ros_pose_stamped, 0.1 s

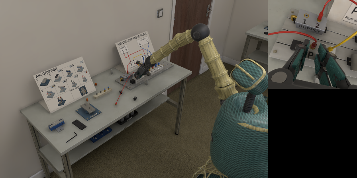R 752 -617 904, 47 -35 -81, -60 -80 0, 24. Base. Camera 533 1185 2029, 11 -81 -57, -99 -14 0
pose: {position: {x: 0.7525, y: -0.6171, z: 0.9036}, orientation: {x: 0.902, y: -0.304, z: 0.291, w: 0.096}}
gripper: {position: 0.0240}
base: {forward: 0.0000, left: 0.0000, turn_left: 0.000}

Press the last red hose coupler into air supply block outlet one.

pose: {position: {x: 0.7510, y: -0.6166, z: 0.9050}, orientation: {x: 0.902, y: -0.304, z: 0.291, w: 0.096}}
